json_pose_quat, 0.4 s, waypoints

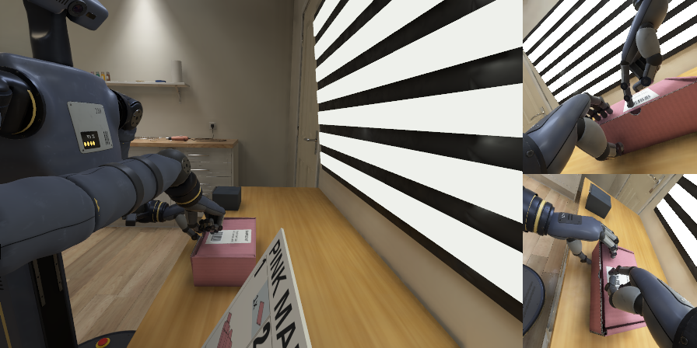R 386 -61 83, -3 -5 -100, 47 88 -6, 0, tips 33 78 95, 32 112 120, 5 41 64, -10 38 58, -22 37 54. L 381 57 60, 73 -5 -68, -68 -15 -72, 57, tips 15 -10 125, 21 -83 125, 4 -83 125, -12 -83 122, -28 -85 110. Base. Camera 523 -605 376, 1 98 -22, 100 -1 2
{"right": {"position": [0.386, -0.061, 0.083], "rotation": [0.006, -0.240, -0.970, 0.029], "gripper": 0.000, "thumb": [0.033, 0.078, 0.095], "index": [0.032, 0.112, 0.120], "middle": [0.005, 0.041, 0.064], "ring": [-0.010, 0.038, 0.058], "little": [-0.022, 0.037, 0.054]}, "left": {"position": [0.381, 0.057, 0.060], "rotation": [0.243, -0.688, 0.606, -0.316], "gripper": 0.057, "thumb": [0.015, -0.010, 0.125], "index": [0.021, -0.083, 0.125], "middle": [0.004, -0.083, 0.125], "ring": [-0.012, -0.083, 0.122], "little": [-0.028, -0.085, 0.110]}, "base": [0.000, 0.000, 0.000]}

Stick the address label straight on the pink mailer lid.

{"right": {"position": [0.390, -0.080, 0.077], "rotation": [0.010, -0.240, -0.970, 0.044], "index": [0.028, 0.099, 0.124], "middle": [0.005, 0.040, 0.065], "ring": [-0.010, 0.037, 0.058], "little": [-0.021, 0.037, 0.054]}, "left": {"position": [0.380, 0.057, 0.054], "rotation": [0.237, -0.692, 0.607, -0.312], "gripper": 0.043, "thumb": [0.015, -0.011, 0.125], "index": [0.021, -0.082, 0.125], "middle": [0.004, -0.068, 0.122], "little": [-0.027, -0.085, 0.110]}, "base": [0.000, 0.000, -0.001]}
